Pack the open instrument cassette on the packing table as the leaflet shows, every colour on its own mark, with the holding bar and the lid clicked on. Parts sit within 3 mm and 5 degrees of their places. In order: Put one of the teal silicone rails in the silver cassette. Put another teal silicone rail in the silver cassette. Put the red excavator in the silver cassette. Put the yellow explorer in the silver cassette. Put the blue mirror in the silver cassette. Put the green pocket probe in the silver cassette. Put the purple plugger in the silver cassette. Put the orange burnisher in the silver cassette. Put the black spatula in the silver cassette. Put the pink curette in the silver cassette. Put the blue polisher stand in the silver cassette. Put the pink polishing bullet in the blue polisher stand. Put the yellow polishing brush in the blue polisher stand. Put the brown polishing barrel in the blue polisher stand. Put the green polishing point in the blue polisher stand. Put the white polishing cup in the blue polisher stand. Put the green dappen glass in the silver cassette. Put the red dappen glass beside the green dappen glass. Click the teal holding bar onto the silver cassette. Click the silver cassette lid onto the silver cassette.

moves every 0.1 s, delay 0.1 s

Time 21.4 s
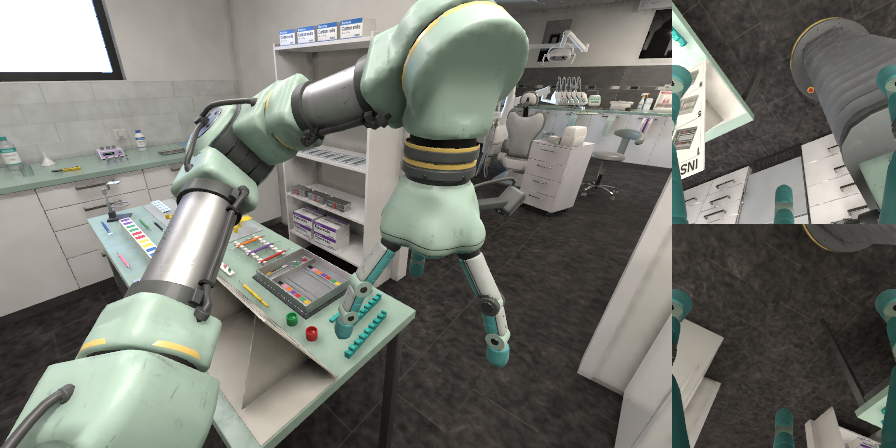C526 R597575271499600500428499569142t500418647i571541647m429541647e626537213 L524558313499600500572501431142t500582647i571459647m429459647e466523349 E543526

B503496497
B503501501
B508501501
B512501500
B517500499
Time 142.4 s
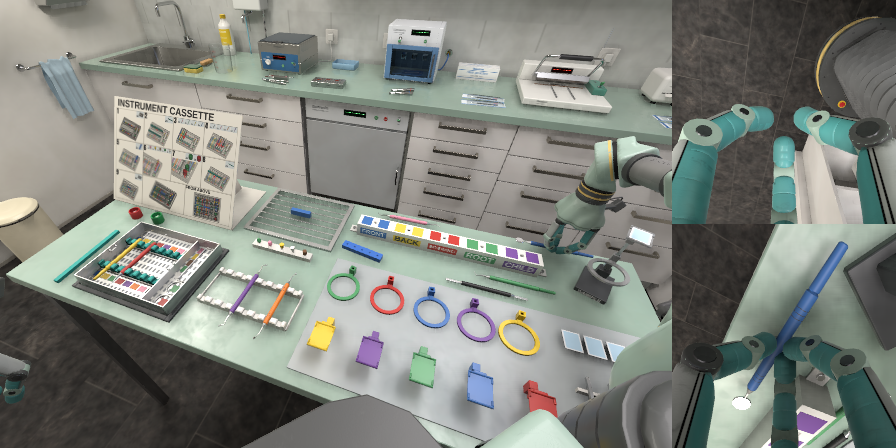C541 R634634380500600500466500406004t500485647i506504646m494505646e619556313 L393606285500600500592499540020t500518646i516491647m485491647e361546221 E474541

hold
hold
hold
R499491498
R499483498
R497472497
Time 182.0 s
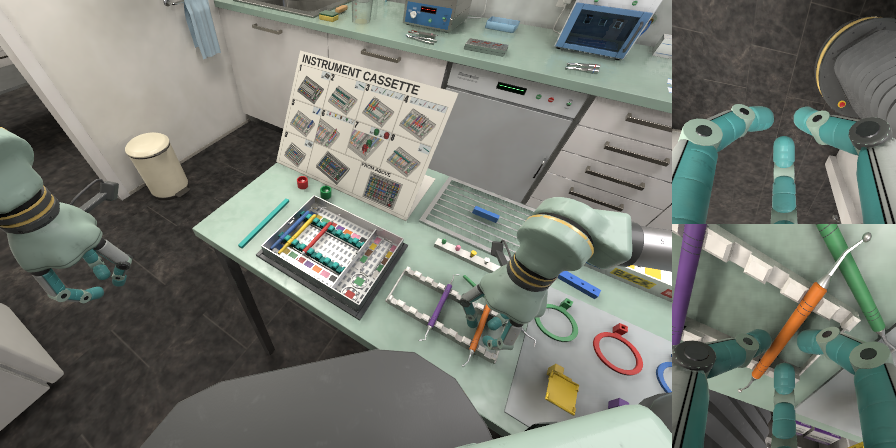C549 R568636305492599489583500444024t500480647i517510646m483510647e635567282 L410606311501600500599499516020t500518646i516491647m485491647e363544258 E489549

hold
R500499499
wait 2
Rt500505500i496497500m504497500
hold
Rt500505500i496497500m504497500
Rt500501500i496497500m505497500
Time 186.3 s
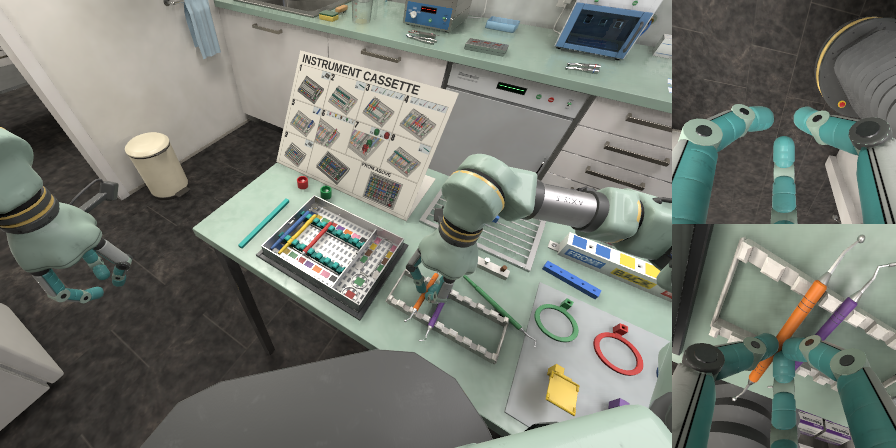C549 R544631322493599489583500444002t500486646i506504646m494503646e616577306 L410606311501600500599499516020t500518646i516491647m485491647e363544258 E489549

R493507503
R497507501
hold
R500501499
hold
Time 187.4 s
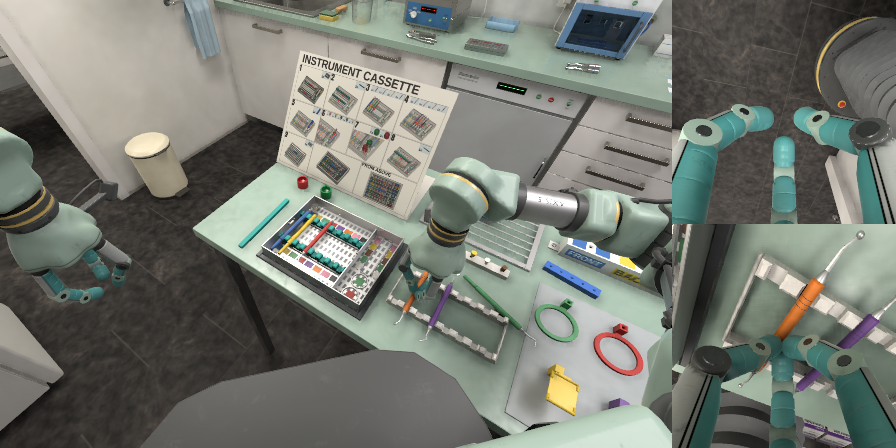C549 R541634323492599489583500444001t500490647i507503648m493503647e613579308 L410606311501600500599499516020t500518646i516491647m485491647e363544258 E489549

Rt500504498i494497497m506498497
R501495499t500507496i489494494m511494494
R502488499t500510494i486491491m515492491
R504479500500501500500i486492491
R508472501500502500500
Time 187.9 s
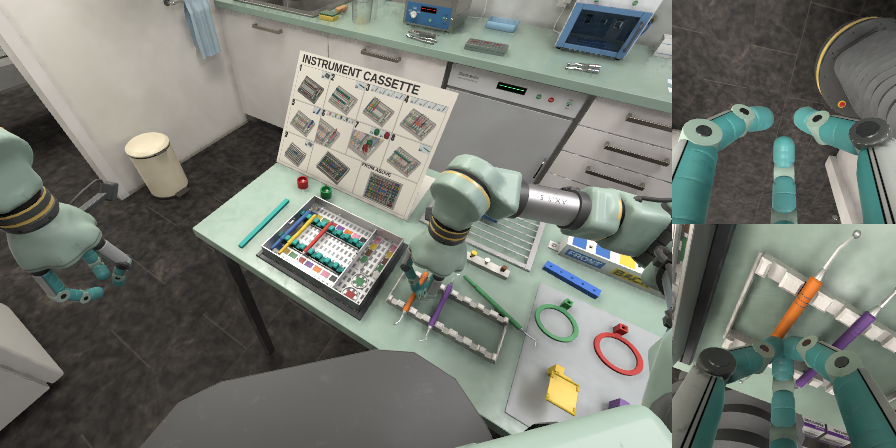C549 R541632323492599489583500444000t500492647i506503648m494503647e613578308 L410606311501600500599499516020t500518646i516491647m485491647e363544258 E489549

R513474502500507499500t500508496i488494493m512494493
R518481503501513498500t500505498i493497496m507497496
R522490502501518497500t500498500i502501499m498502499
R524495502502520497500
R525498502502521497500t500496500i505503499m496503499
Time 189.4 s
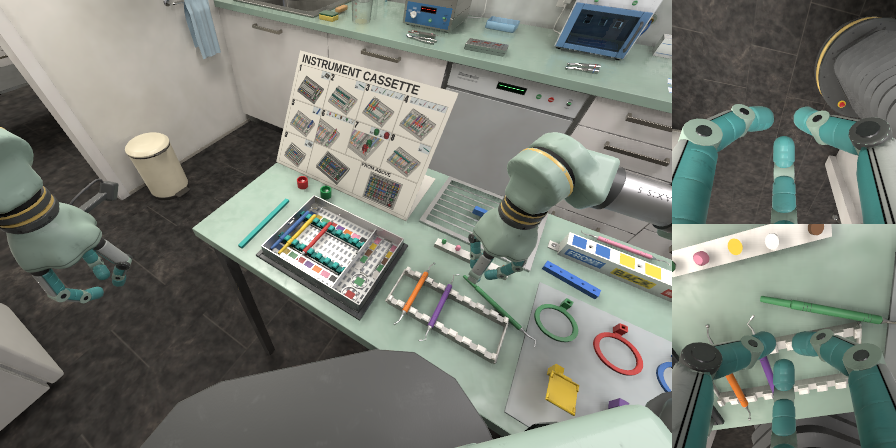C549 R570624328499600499520499402017t500483647i515508646m486508646e630568292 L410606311501600500599499516020t500518646i516491647m485491647e363544258 E489549

R516512500501512498500
R510518500501507499500
R505519500
R502515499
hold
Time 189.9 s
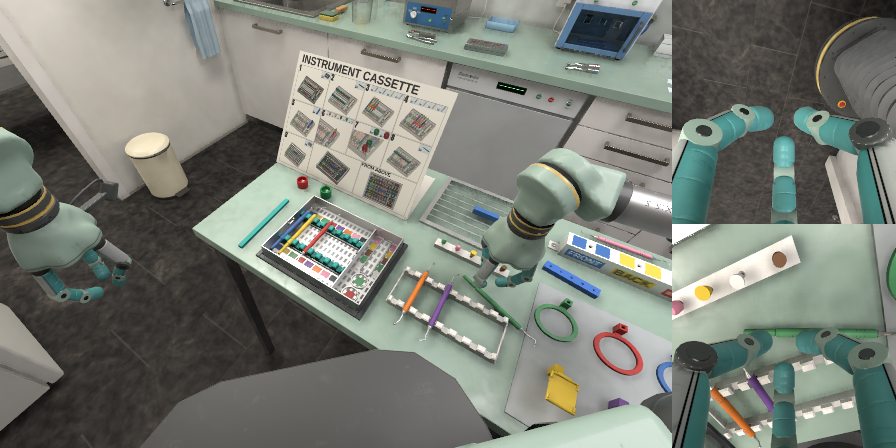C549 R575631328500600500506500400022t500481647i517510647m483510646e632568287 L410606311501600500599499516020t500518646i516491647m485491647e363544258 E489549

hold
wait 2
R500500499
R499501499
R499502498
R499503498
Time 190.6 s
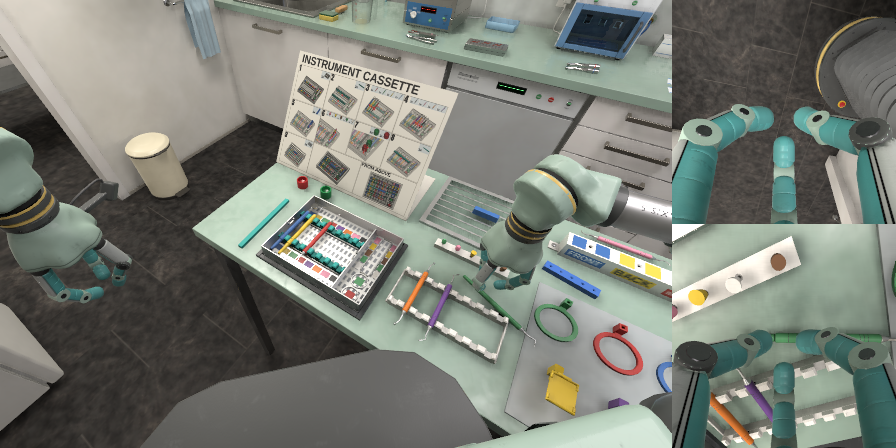C549 R575632328500600500506500400022t500481647i517510647m483510646e632569287 L410606311501600500599499516020t500518646i516491647m485491647e363544258 E489549

R500505498
R500506498
R500507498
R499506498
R499506498
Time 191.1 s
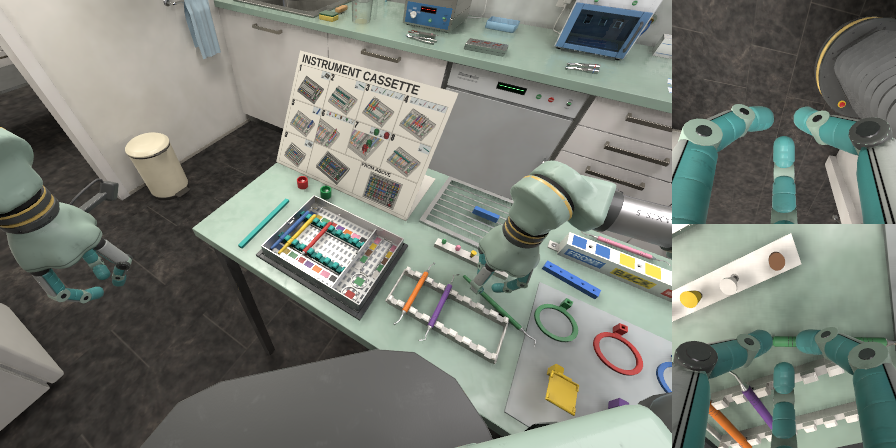C549 R575635328500600500506500400022t500481647i517510647m483510646e632570287 L410606311501600500599499516020t500518646i516491647m485491647e363544258 E489549

R499505499
R500506499
R500506499
R500506499
R500505499
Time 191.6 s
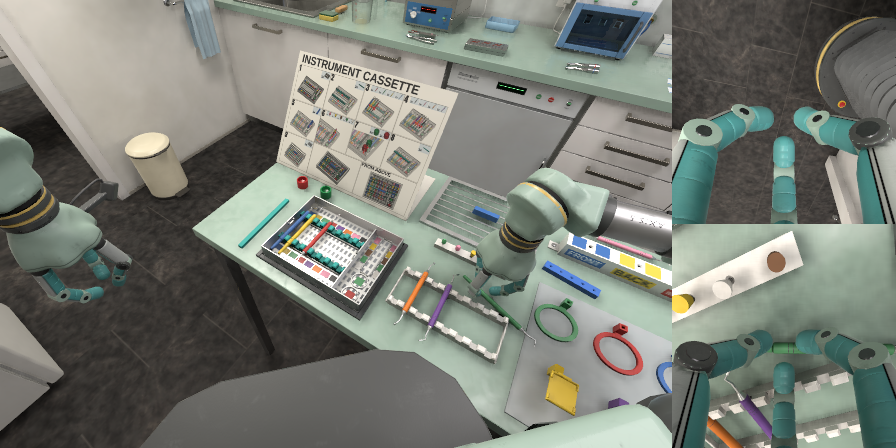C549 R575637328500600500506500400022t500481647i517510647m483510646e632571287 L410606311501600500599499516020t500518646i516491647m485491647e363544258 E489549

R500504500
R500503499
hold
R500499499
hold
hold
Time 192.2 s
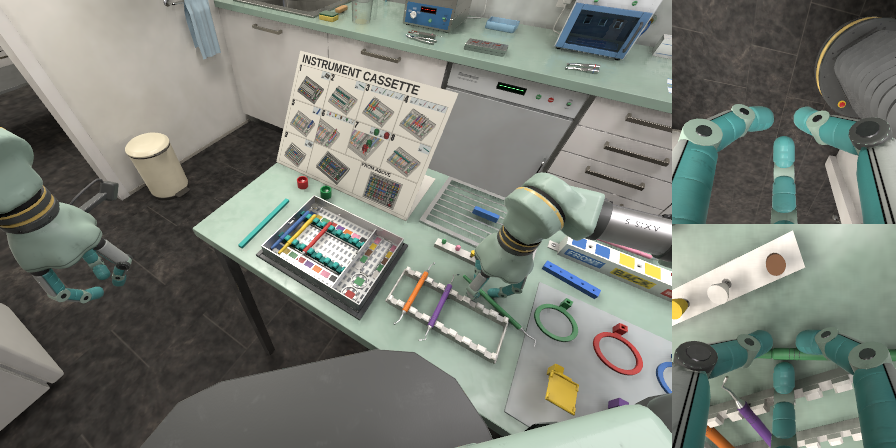C549 R575639328500600500506500400022t500481647i517510646m483510646e632572287 L410606311501600500599499516020t500518646i516491647m485491647e363544258 E489549

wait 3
Rt500505500i496498500m504498500
hold
Rt500505500i496497500m504498500
Rt500505500i496497500m504497500
Rt500505500i496497500m504497500
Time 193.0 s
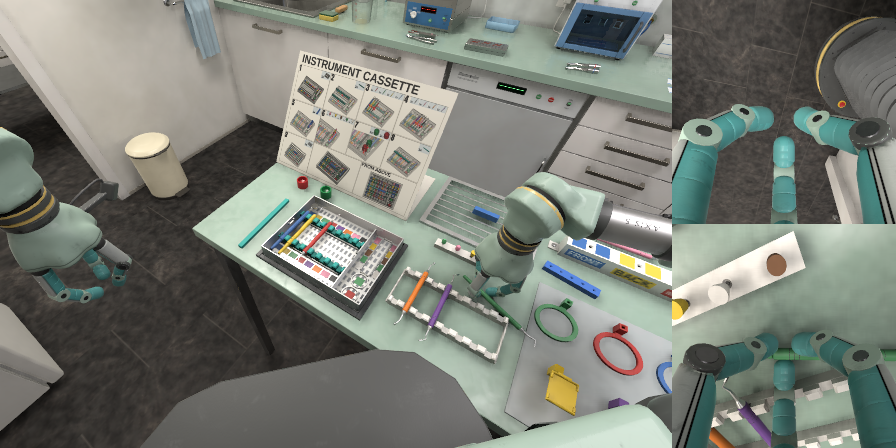C549 R575639328500600500506500400013t500486647i513508647m487508647e632572287 L410606311501600500599499516020t500518646i516491647m485491647e363544258 E489549

Rt500500499i495498500m499500500
Ri495498500
Rt500499499i494497499m499500499
Ri494497499
Ri498499499m503499499
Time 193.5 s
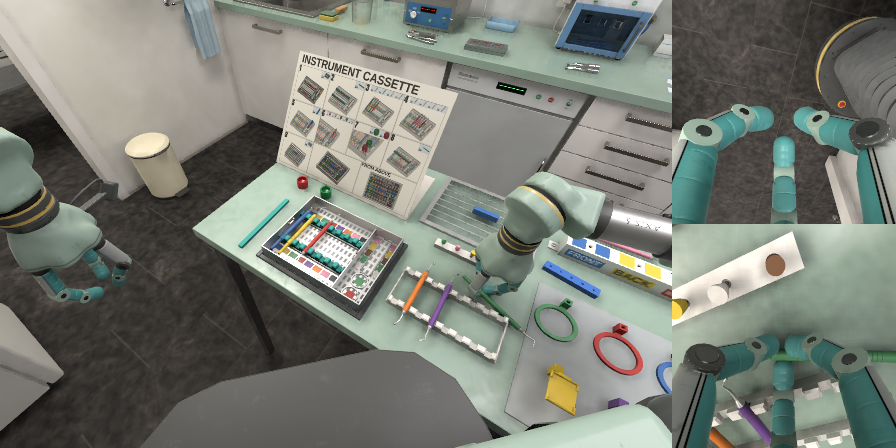C549 R575639328500600500506500400010t500487646i509505647m485508647e632572287 L410606311501600500599499516020t500518646i516491647m485491647e363544258 E489549

R499499499t500502499i496498497m506497498
hold
Rt500502499
R500499499m505498498
hold
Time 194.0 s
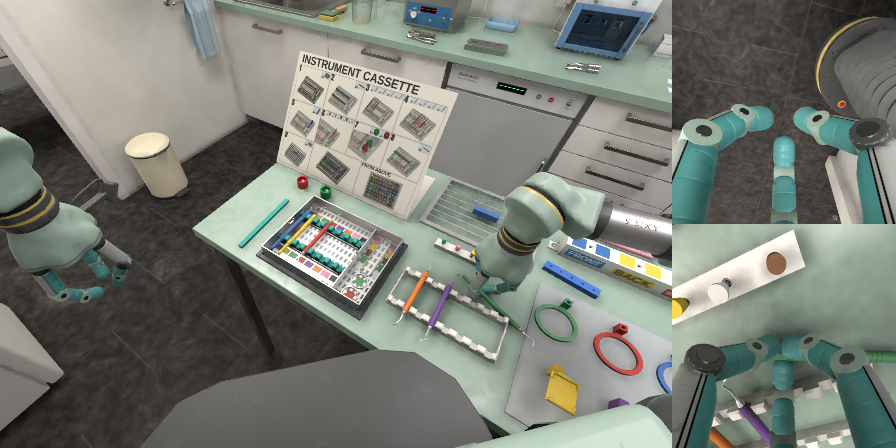C549 R575639328500600500506500400007t500488645i507502646m486507647e632572287 L410606311501600500599499516020t500518646i516491647m485491647e363544258 E489549

R500499500500499500500
R499499501500498500500
R499500502500497500500
R498500504500496500500
R498500505500495500500
R498499506500494500500
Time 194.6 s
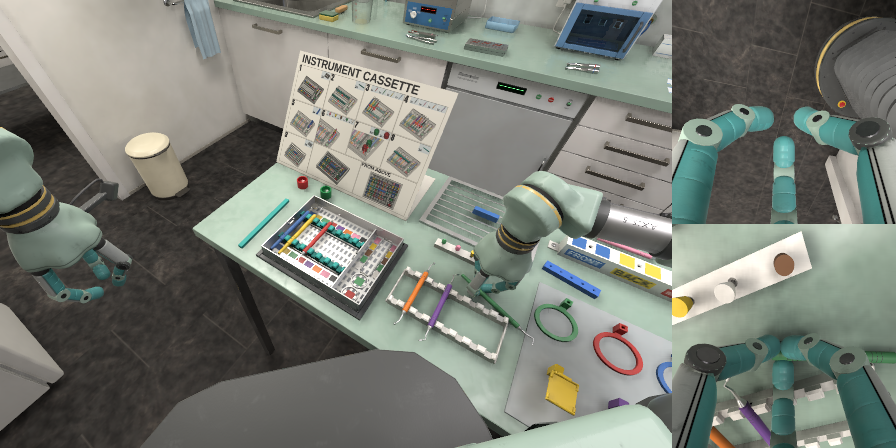C549 R574639329500600500509500400007t500488645i507502646m487507647e631572288 L410606311501600500599499516020t500518646i516491647m485491647e363544258 E489549

R499499507500494500500
R499499507500494500500
R499499506500494500500
R498499505500494500500
R498499505500494500500
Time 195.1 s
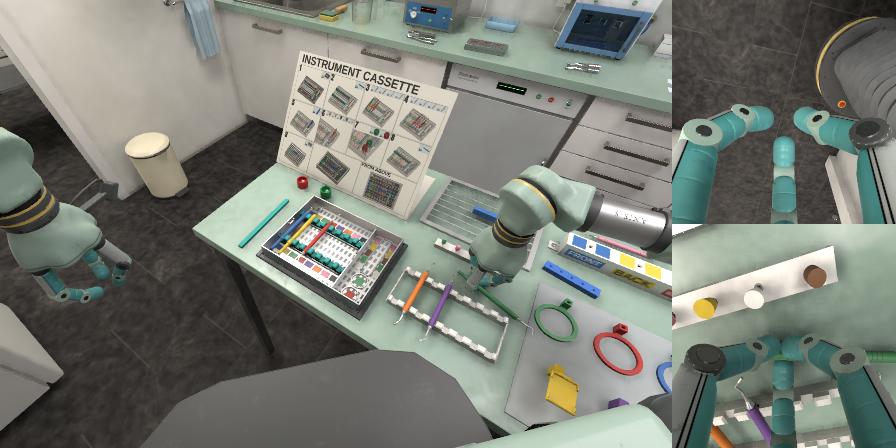C549 R574639332500600500517500401007t500488645i507502646m487507647e630573290 L410606311501600500599499516020t500518646i516491647m485491647e363544258 E489549

R498498505500494500500
R498498505501495500500
R498497504501496500500
R498497503501497500500
hold
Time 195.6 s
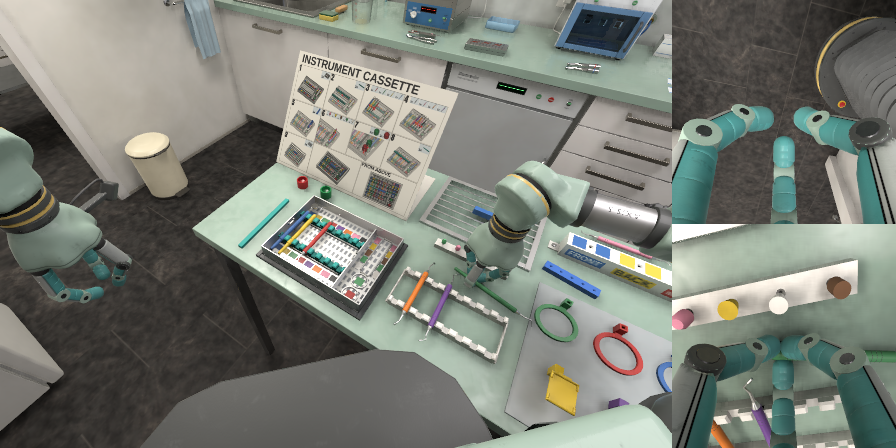C549 R573639334500600500525500403007t500488645i507502646m487507647e629574291 L410606311501600500599499516020t500518646i516491647m485491647e363544258 E489549

R499498501500498500500
hold
hold
hold
R500500499
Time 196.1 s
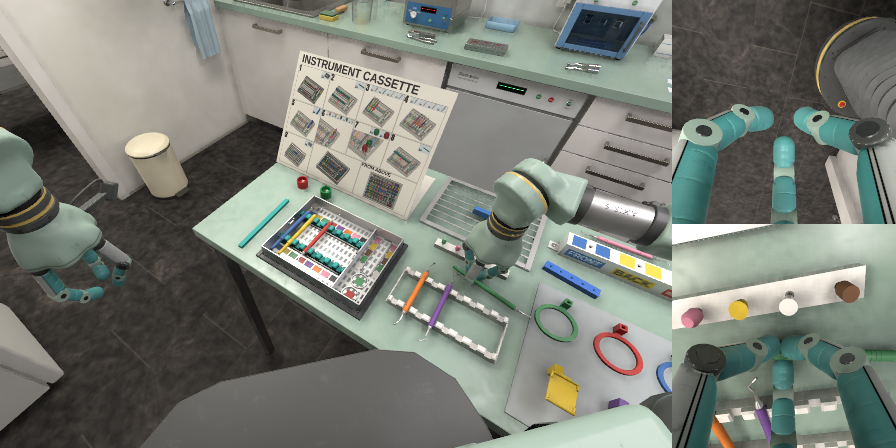C549 R572639335500600500528500404006t500488645i507502645m487507647e628574292 L410606311501600500599499516020t500518646i516491647m485491647e363544258 E489549

hold
Rt500499500i500502499m503499498
Rt500496501i505505501m500501500
Rt500494501i509507501m498502500
Rt500495501i509507501m497502500
Ri506504501
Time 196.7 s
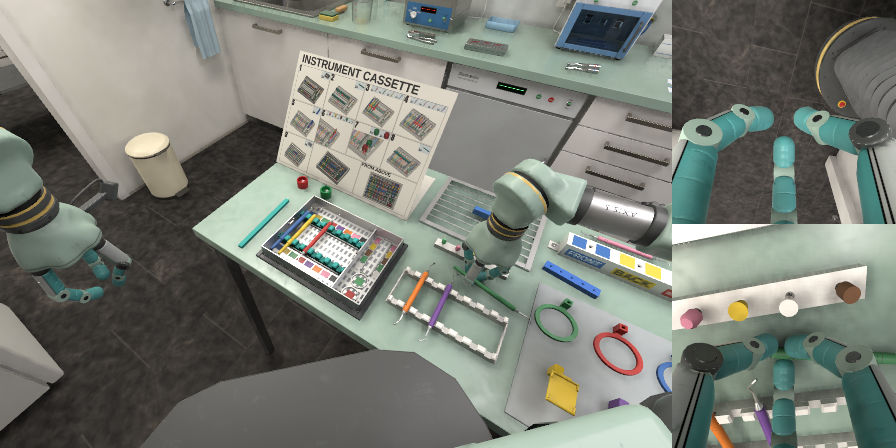C549 R572639335500600500528500404010t500486646i509504645m487508646e628574292 L410606311501600500599499516020t500518646i516491647m485491647e363544258 E489549

Ri502502501
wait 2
R501499498
R502499497
R504499495500501500500
R505499494
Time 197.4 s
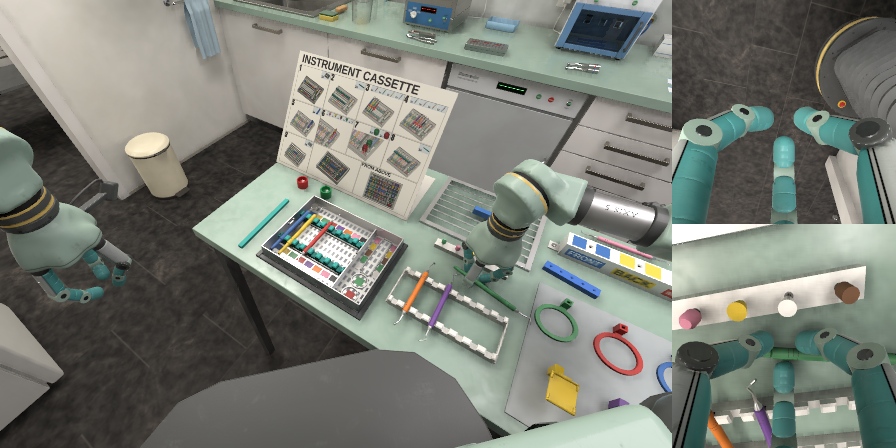C549 R573639335500600500528500404021t500482647i516510647m484509646e628574292 L410606311501600500599499516020t500518646i516491647m485491647e363544258 E489549

R505499493
R505499493
R505499493
R505499493
R505499493
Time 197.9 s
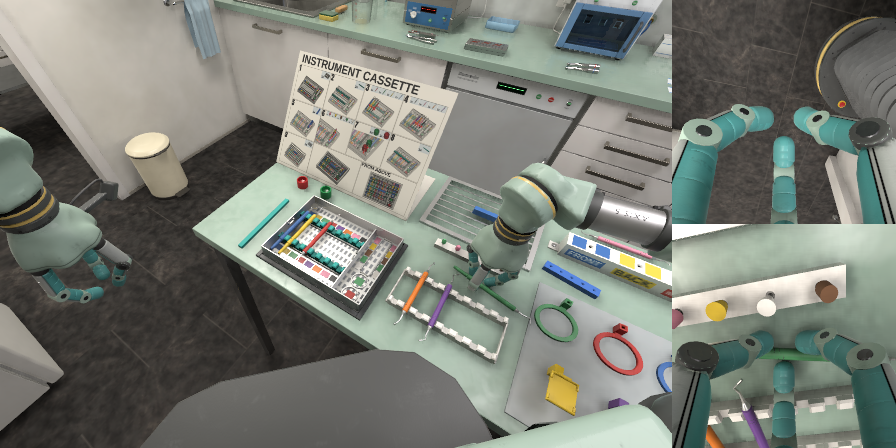C549 R575639333500600500527500404021t500482647i516510647m484509646e630572289 L410606311501600500599499516020t500518646i516491647m485491647e363544258 E489549

R505499494500501500500
R505498494
R505498494
R505498494
R505499494
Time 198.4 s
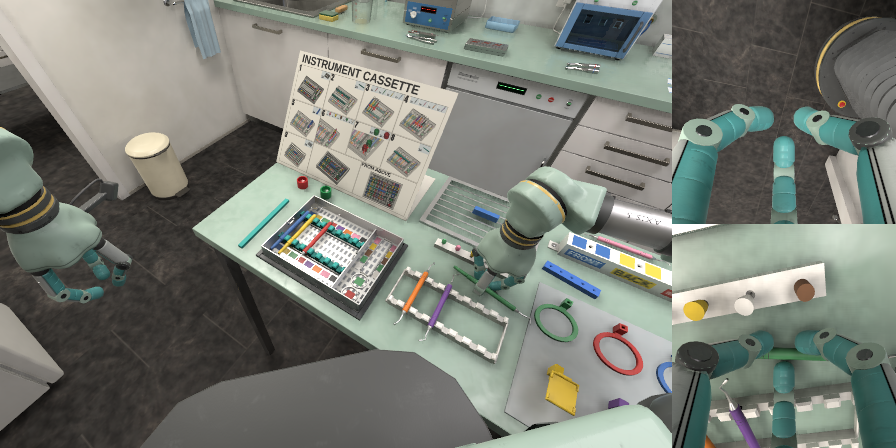C549 R577639330500600500526500403020t500482647i516509647m484509646e632571287 L410606311501600500599499516020t500518646i516491647m485491647e363544258 E489549

R505499494
R505499494
R504499494500501500500
R503499495
hold
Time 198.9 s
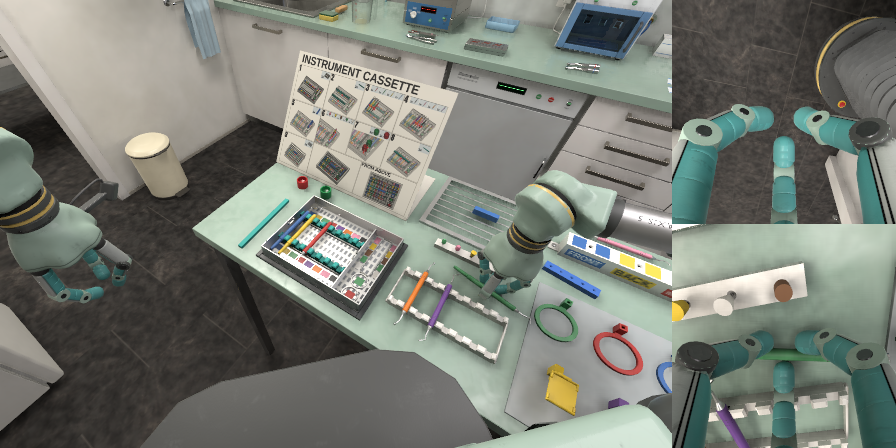C549 R579639328500600500526500403020t500482647i516509647m484509646e633569284 L410606311501600500599499516020t500518646i516491647m485491647e363544258 E489549

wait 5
R500500500
hold
R499501499
R500499499
Ri501499500
hold
hold
hold
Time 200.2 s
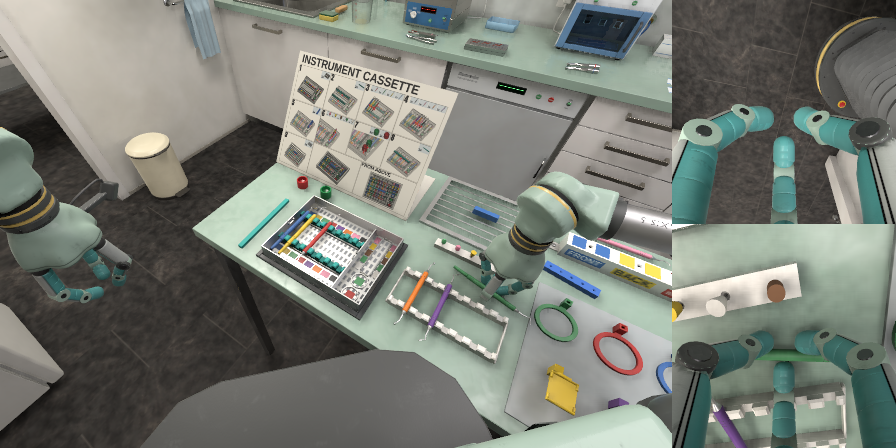C549 R579639328500600500525500403020t500482647i516509647m484509646e634569284 L410606311501600500599499516020t500518646i516491647m485491647e363544258 E489549

hold
Rt500503500i497498500m502499500
R499499499t500505500i496498500m504498500
R499500499t500505500i495498500
Rt500505500i495498500m504498500
Rt500505500i495498500m499500500
Rt500506500i495497500m499500500
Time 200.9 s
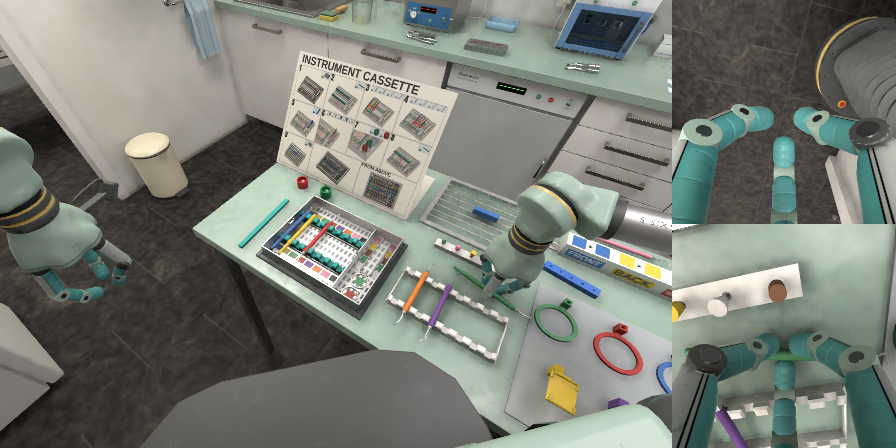C549 R579639328500600500525500403011t500487647i511506647m487508647e634569284 L410606311501600500599499516020t500518646i516491647m485491647e363544258 E489549

Rt500506500i495497500
Rt500506499i495497499
Rt500502498i497499498m503497498
Rt500503497i496498497m506496497
hold
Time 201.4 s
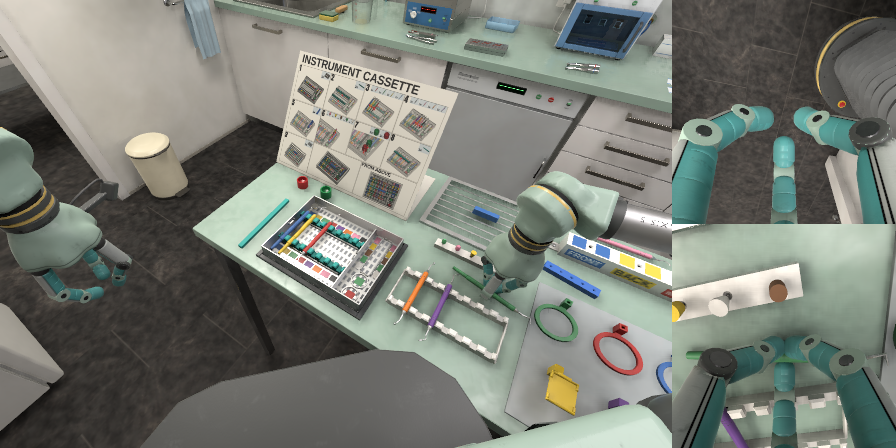C549 R579639328500600500525500403006t500492647i507504647m485509647e634569284 L410606311501600500599499516020t500518646i516491647m485491647e363544258 E489549

Rt500504499i495498498m506496498
Rt500504499
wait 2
R500499499
R500498499
R500496499
R500493499
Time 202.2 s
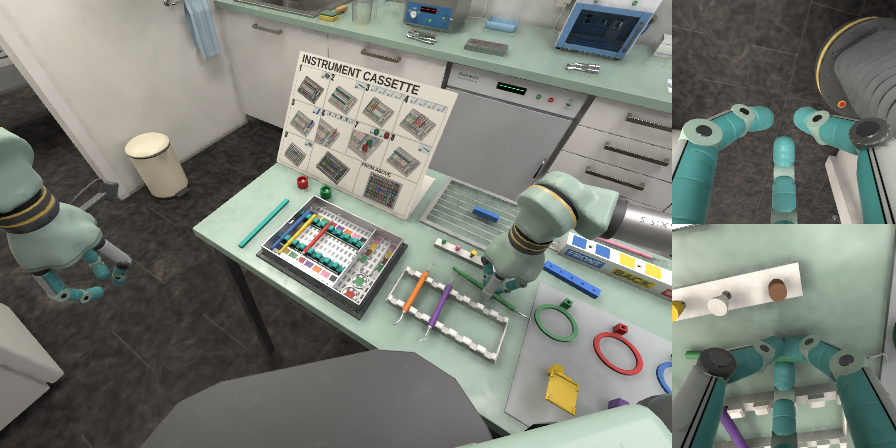C549 R579639328500600500525500403005t500492647i507504647m486509647e634569284 L410606311501600500599499516020t500518646i516491647m485491647e363544258 E489549

R500492499
R499491499
R499493499
R499494499
hold
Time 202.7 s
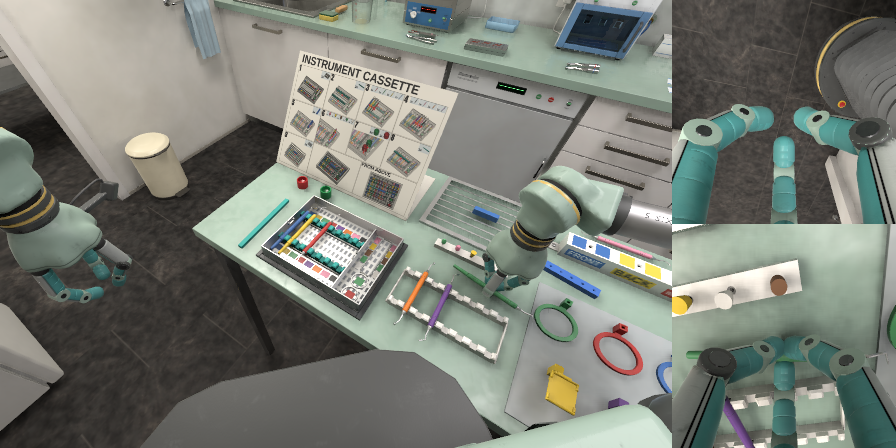C549 R579637328500600500525500403005t500492647i507504647m486509647e634568284 L410606311501600500599499516020t500518646i516491647m485491647e363544258 E489549

hold
hold
R501493499500499500500
R501486498500497500500
R498478499500494500500
R493475501500492500500
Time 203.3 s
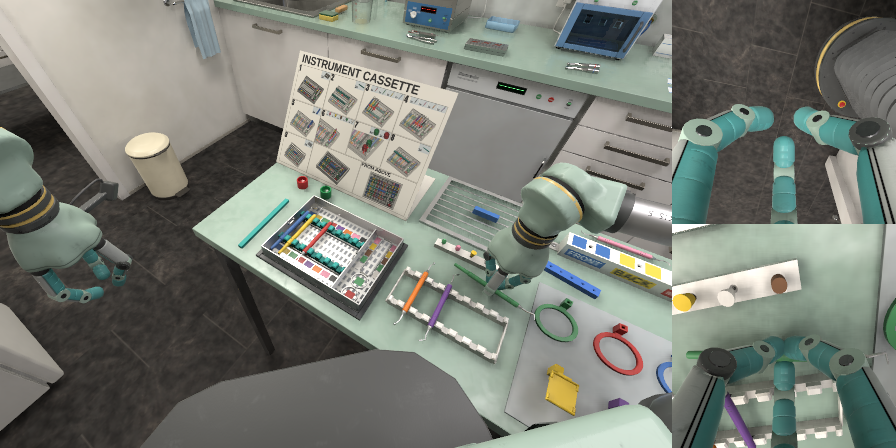C549 R579635328500600500526500404005t500492647i507504647m486509647e634568284 L410606311501600500599499516020t500518646i516491647m485491647e363544258 E489549

R483480505500488500500
R475488508500485500500
R468496509500482500500
R466499510500481500500
R466499510500481500500
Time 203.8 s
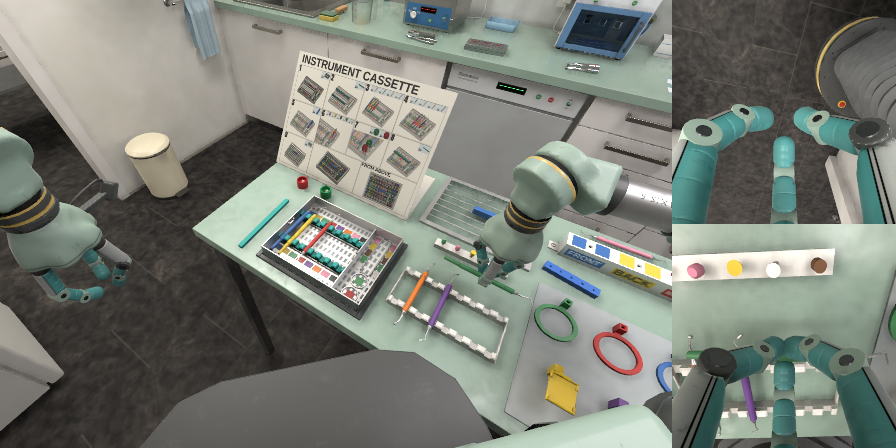C549 R574628330500600500541500409005t500492647i507504647m486509647e630569290 L410606311501600500599499516020t500518646i516491647m485491647e363544258 E489549

R467499510500481500500
R467498510500482500500
R466498511501482500500
R465498512501482500500
R465498513501481500500
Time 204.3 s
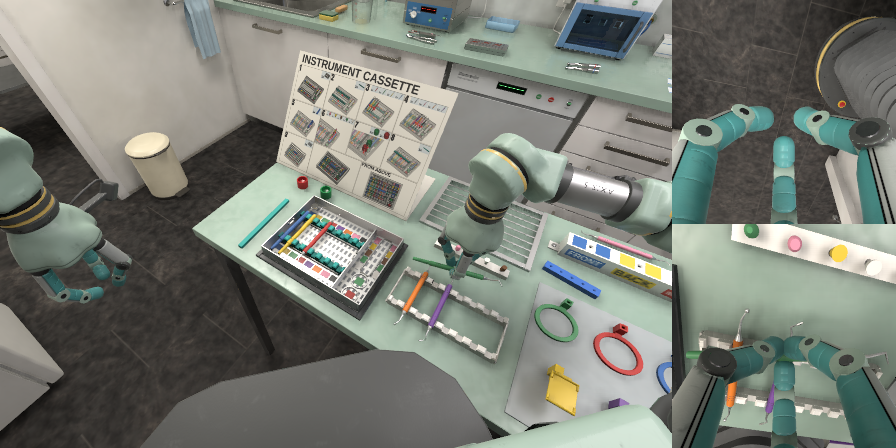C549 R559628334500600500564500423005t500492647i507504647m486509647e620572303 L410606311501600500599499516020t500518646i516491647m485491647e363544258 E489549

R465498512500481500500
R465498513500481500500
R465498513500482500500
R465497513500482500500
R465496512501482500500
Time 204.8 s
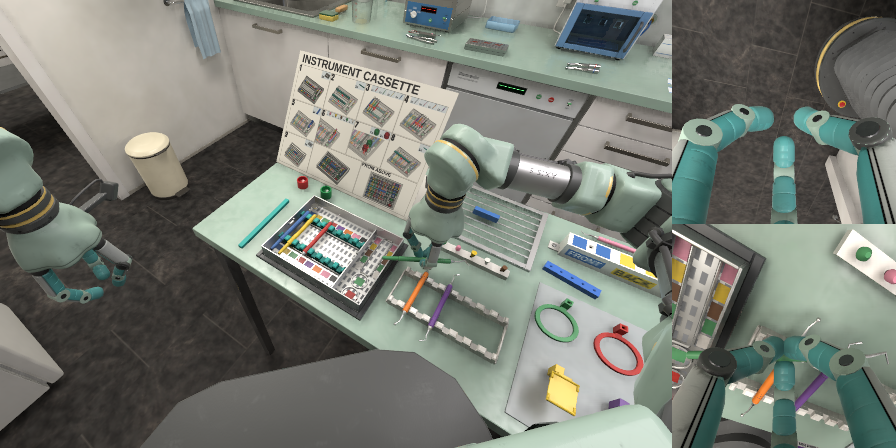C549 R545628340500600500583500444005t500492647i507504647m486509647e608573314 L410606311501600500599499516020t500518646i516491647m485491647e363544258 E489549

R465496511501481501500
R465498510501481501500
R466500510500481501500
R466500510500482500500
R466500510500482500500
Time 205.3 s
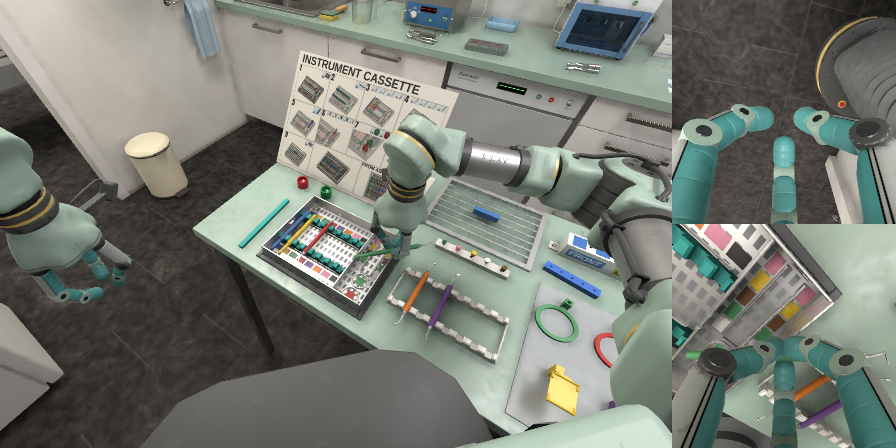C549 R528627346500600501596500471005t500492647i507504647m486509647e595572323 L410606311501600500599499516020t500518646i516491647m485491647e363544258 E489549

R465498510500482500500
R465497510500481500500
R465496510501481500500
R466497510501481500500
R465498509501482501500
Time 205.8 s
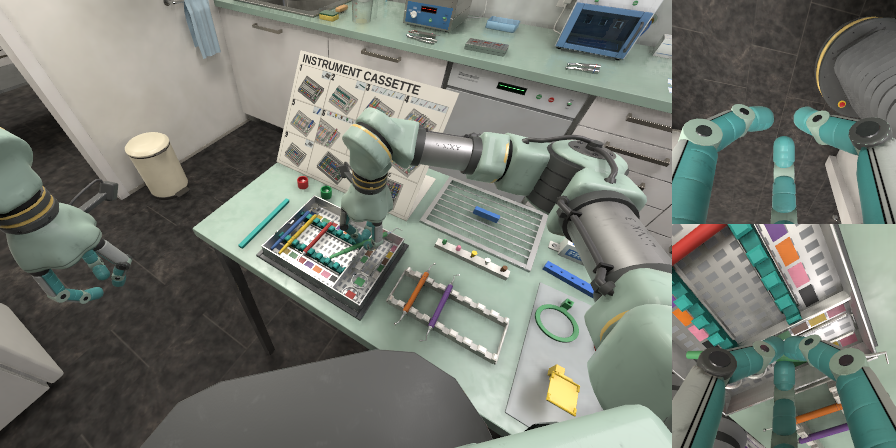C549 R513627350500600500600500498005t500492647i507504647m486509647e580570330 L410606311501600500599499516020t500518646i516491647m485491647e363544258 E489549

R465499509500482501500
R465499509500481501500e461499508
R465499511500481500500
R465501511500482500500
R466502512501483500500
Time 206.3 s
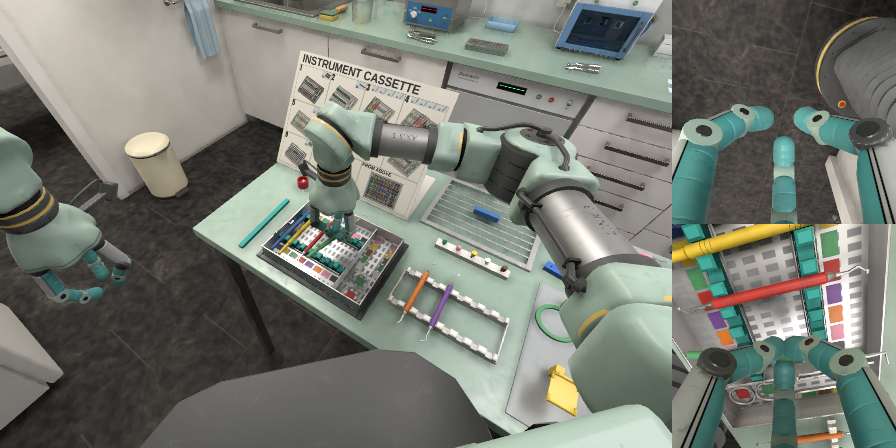C549 R498627355500600500597500525005t500492647i507504647m486509647e565568333 L410606311501600500599499516020t500518646i516491647m485491647e363544258 E489549

R470505513501487500500
R475506513501491501500
R483506512
R489505509500497501500
R495503505
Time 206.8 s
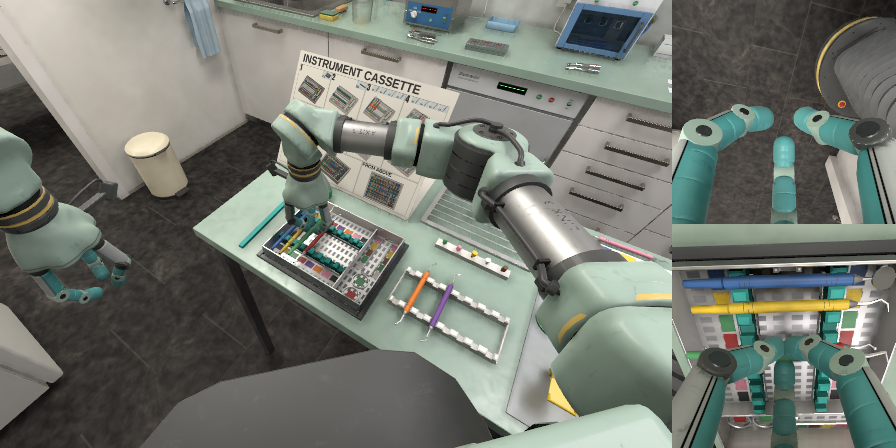C549 R485629360500600500591500542005t500492647i507504647m486509647e551567334 L410606311501600500599499516020t500518646i516491647m485491647e364544258 E489549

hold
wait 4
R502498499
hold
hold
R502499499
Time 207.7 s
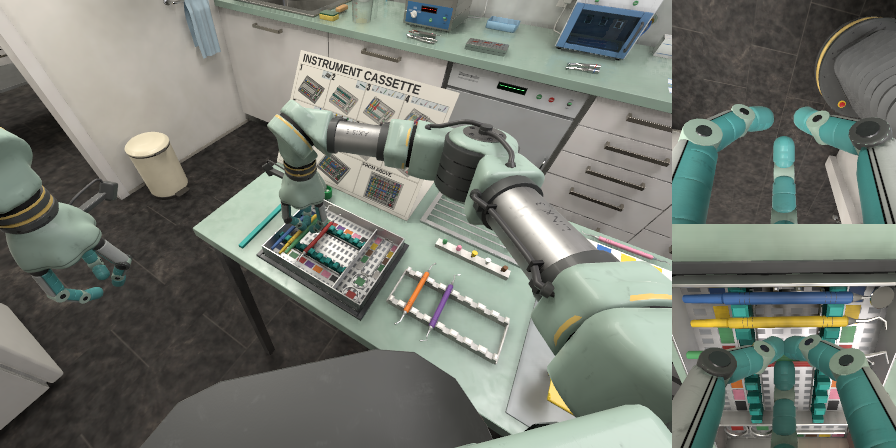C549 R484631362500600500590500543005t500492647i507504647m486509647e549567334 L410606311501600500599499516020t500518646i516491647m485491647e364544258 E489549

R502500498
R502501498
R502502498
R502503499
R502504499
R502504499
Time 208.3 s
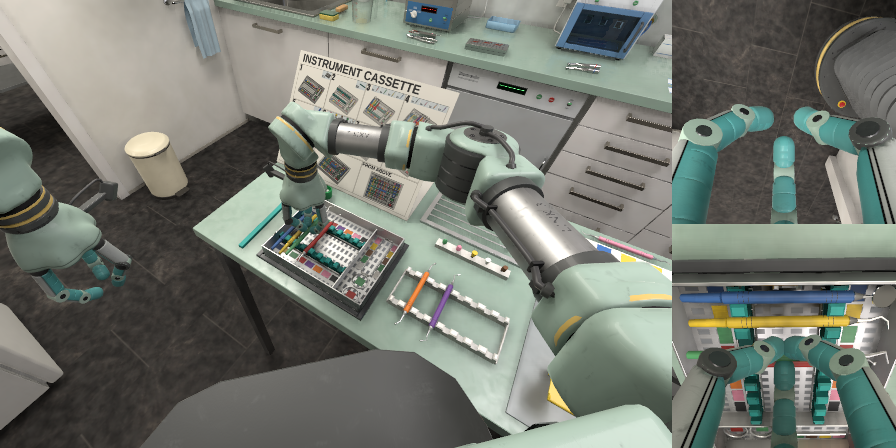C549 R484631362500600500590500543005t500492647i507504647m486509647e550568334 L410606311501600500599499516020t500518646i516491647m485491647e364544258 E489549

R502503499
R502503499
R502502499
R502502499
hold
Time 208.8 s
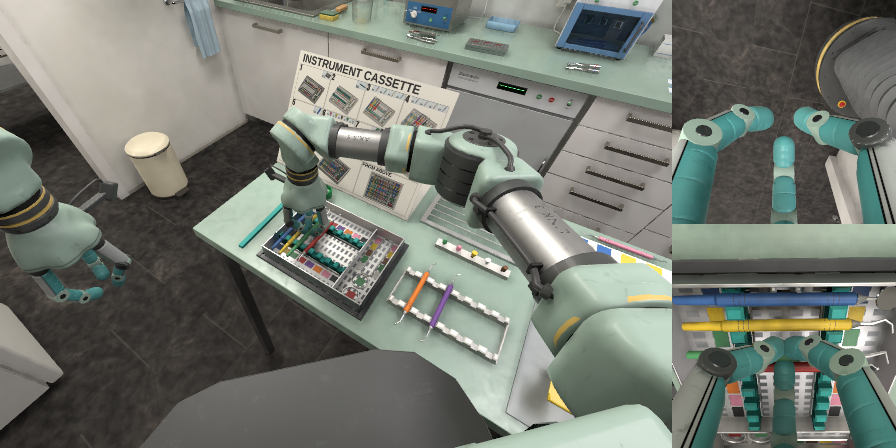C549 R484633362500600500590500543005t500492647i507504647m486509647e550569334 L410606311501600500599499516020t500518646i516491647m485491647e364544258 E489549

hold
hold
hold
Rt500500499i499500498m504497498
Rt500494500i505503500m501499499
Rt500490500i508505500m499500499
